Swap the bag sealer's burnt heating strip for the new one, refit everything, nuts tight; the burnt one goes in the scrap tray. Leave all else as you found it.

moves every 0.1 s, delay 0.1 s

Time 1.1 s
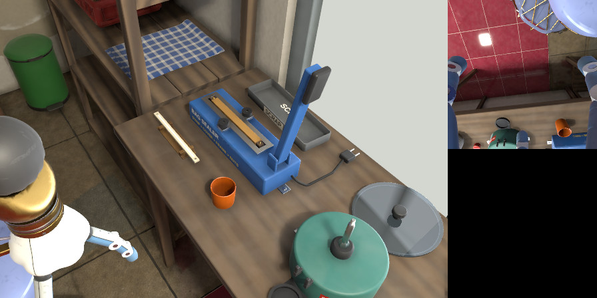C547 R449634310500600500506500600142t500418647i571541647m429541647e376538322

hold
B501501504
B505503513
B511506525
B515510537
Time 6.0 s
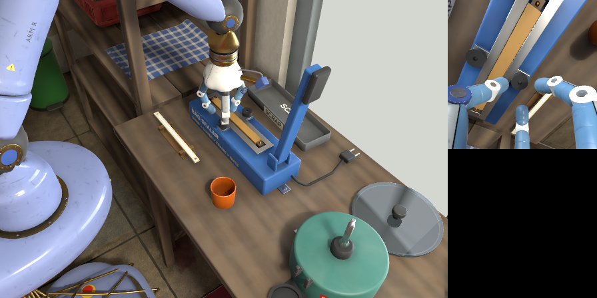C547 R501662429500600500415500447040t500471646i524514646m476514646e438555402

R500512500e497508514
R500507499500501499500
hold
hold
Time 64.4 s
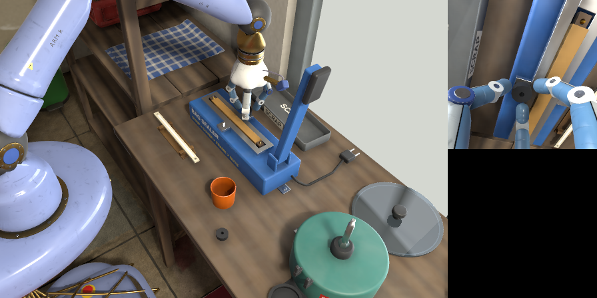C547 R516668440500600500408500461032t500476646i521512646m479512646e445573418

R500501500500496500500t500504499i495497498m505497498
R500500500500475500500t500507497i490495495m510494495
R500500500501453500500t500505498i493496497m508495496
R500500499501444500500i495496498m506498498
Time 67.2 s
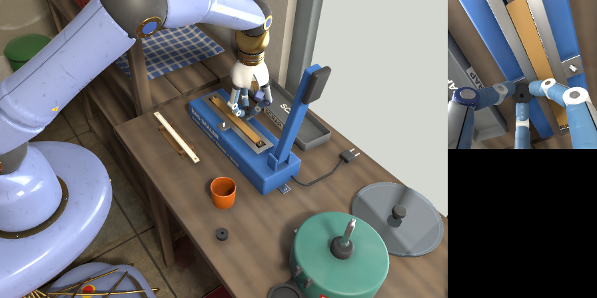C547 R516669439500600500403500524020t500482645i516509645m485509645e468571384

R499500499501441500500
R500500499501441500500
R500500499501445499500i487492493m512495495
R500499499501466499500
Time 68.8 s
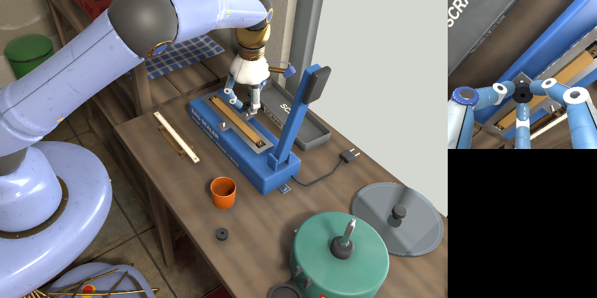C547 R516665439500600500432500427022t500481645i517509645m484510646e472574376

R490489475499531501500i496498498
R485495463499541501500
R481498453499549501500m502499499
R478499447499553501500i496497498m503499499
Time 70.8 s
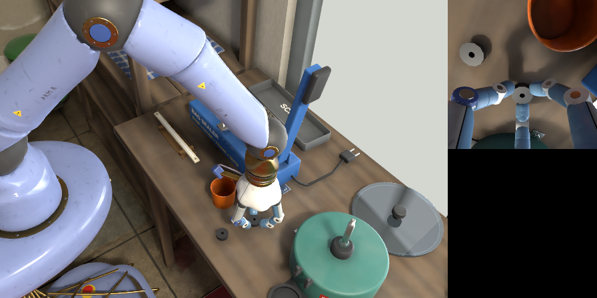C547 R518686368499600500582501557023t500480646i516509645m483510646e464563362

hold
Rt500501500
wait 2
Rt500501500i499499500m501500500
R500499500t500500499i499500500m501500500
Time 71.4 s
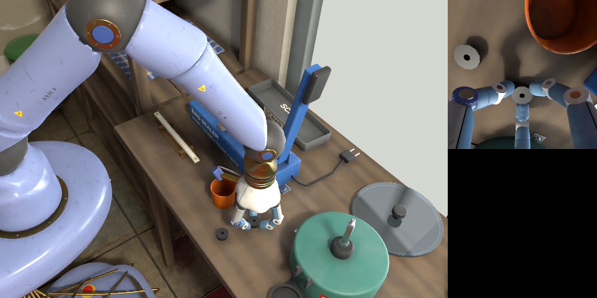C547 R518687368500600500582500557023t500480646i517509645m483510646e465564363

Rt500499500i501500500m499500500
R500499500t500498500i502501500m498501500
Rt500497500m497501500
R500498500t500497500i503502500m497502500
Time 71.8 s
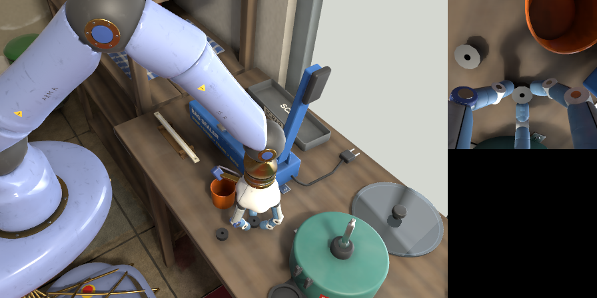C547 R518687368500600500582500557025t500479646i518510645m482510646e465564363

R500490500t500491500i508505500m491505500
R500481500t500486501i513508501m487508500
R500474499t500481501i517510501m483510500
R500469500t500480501i518510501m483510501
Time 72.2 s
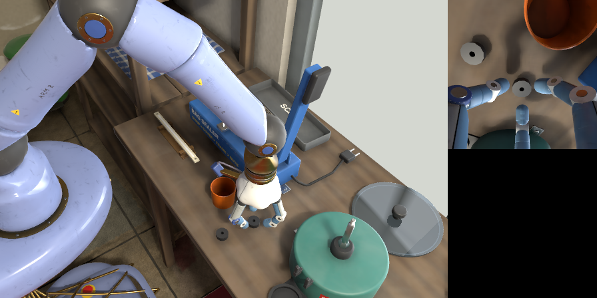C547 R518683368500600500582500557043t500470646i525514646m475515646e463561363

R499460502499499501500t500481500i518510500m483510500
R496455506t500481500i517510500m483510500
R485465521500499500500t500482500i517510500m483510500
R473480538t500482500i517510500m483510500
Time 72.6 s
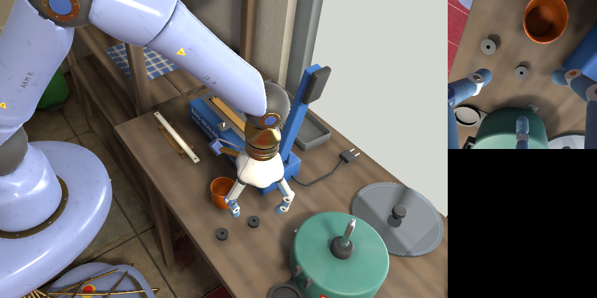C547 R517666370500600500582500557090t500446647i545526647m455526647e454554363

R466491547500499501500t500486500i514508500m487508500
R467497549
R478500553500499501500
R492501557
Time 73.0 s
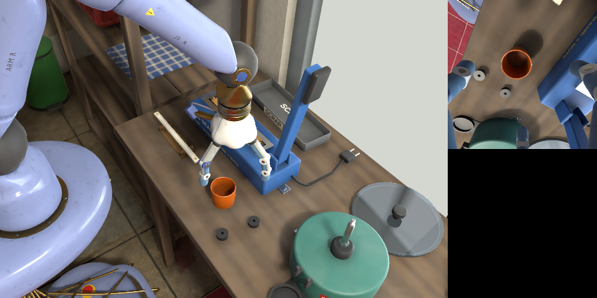C547 R504660388500600500581500558130t500427647i563536647m437537647e443548370

R506501559500499501500
R515500558
R517500554501499500500
R516501550
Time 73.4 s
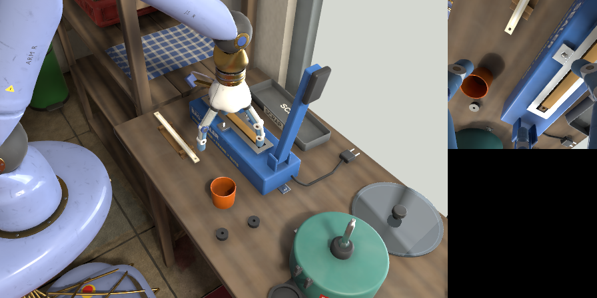C547 R505660414499600499580501559132t500426647i564537647m437537647e448552380

R513501541501499500500
R511502532
R508507522501499499500
R504511513
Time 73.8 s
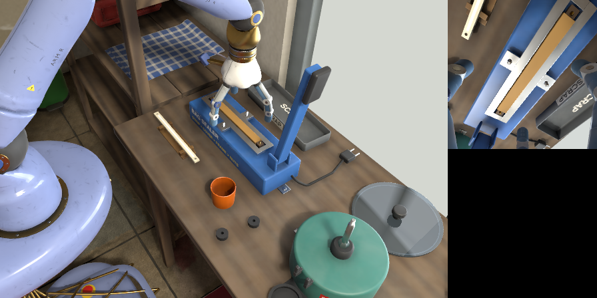C547 R511661432499600499580501560132t500426647i564537647m437537647e455560390

R502507506
hold
hold
hold
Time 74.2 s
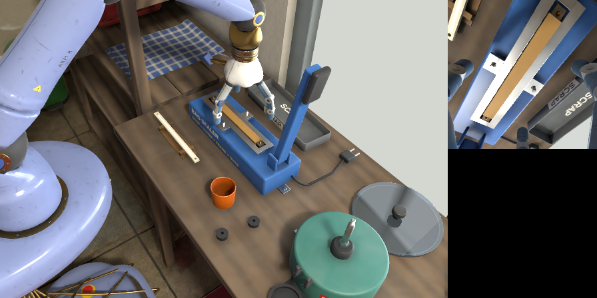C547 R512664436500600500579500561132t500426647i564537647m437537647e456563392

R500508500
R501515501
R501515501
R500511500
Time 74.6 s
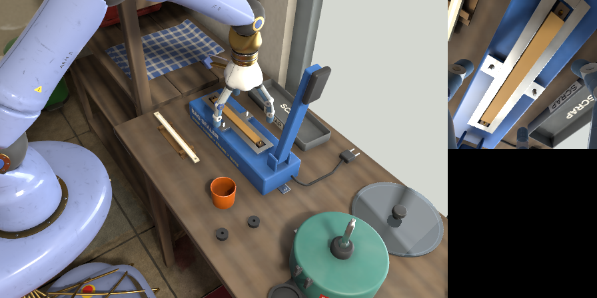C547 R512667436500600500579500561132t500426647i564537647m437537647e457564393

R499507499
R500505500
hold
hold
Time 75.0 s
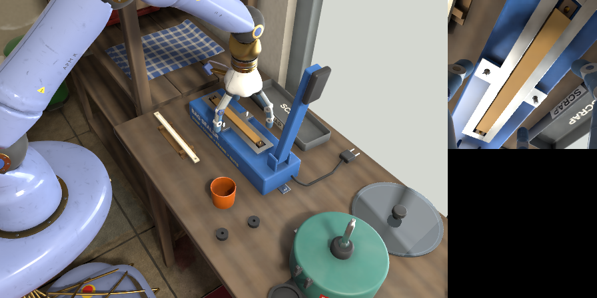C547 R512671436500600500579500561132t500426647i564537647m437537647e459565394

hold
Rt500503500i498499500m501499500
Rt500509500i493496500m506496500
Rt500512500i490495500m509494500
Rt500504500i490495500m509494500
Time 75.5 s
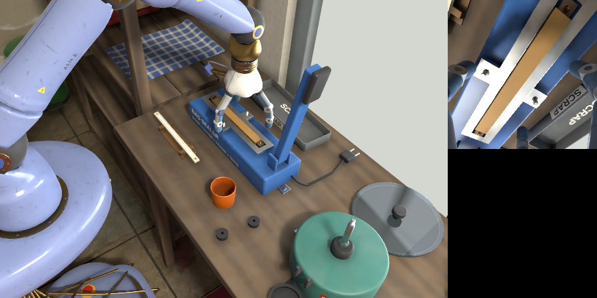C547 R512671436500600500579500561123t500431647i560535647m440535647e459566394

Rt500495500i490495500m509495500
Ri490494500m509495500
Rt500496500i490494500m509495500
Ri490494500m509495500
